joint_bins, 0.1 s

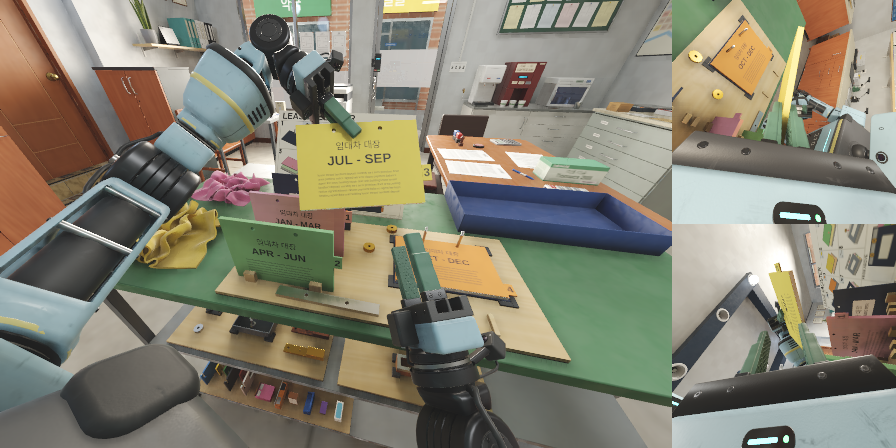R joints 66 12 -60 123 -53 -32 -17, 476 87 172, 65 58 49, 36 33 -87, 40. L joints 128 41 -52 62 126 -101 0, 590 239 286, -5 -82 -57, -62 -42 66, 8. Torso joints 281. Base. Head 32 35. Camera 227 47 378, 70 43 -57, 53 -85 0

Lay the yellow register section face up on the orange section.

127 128 129 127 126 131 130 93 120 131 127 137 138 139 141 0 128 128 128 128 128 128
